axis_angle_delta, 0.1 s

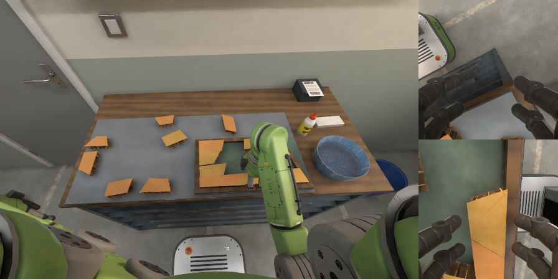R 349 -172 81, 0 1 -100, -100 -2 0, 57, tips 18 -37 147, 18 36 146, -18 36 146, -18 -36 147. L 228 520 122, 0 0 -100, 48 87 0, 56, tips 18 36 146, 18 -36 146, -18 -36 147, -18 37 147. Base. Head -3 56. Camera 102 -11 710, 56 -2 -83, -5 -100 0

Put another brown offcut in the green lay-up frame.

right position: 0.0 0.3 0.1; rotation: -1.00 0.05 0.00 0.2; gripper: 5.7; thumb: 0.0 -0.1 0.0; middle: 0.0 0.0 0.0; ring: 0.0 0.0 0.0
left position: 0.0 0.3 -0.2; rotation: -1.00 0.08 0.00 0.2; gripper: 5.6; thumb: 0.0 -0.1 0.0; index: 0.0 -0.1 0.0; middle: 0.0 0.0 0.0; ring: 0.0 0.0 0.0
base: 0.0 2.9 -0.1
head: 0.1 0.0
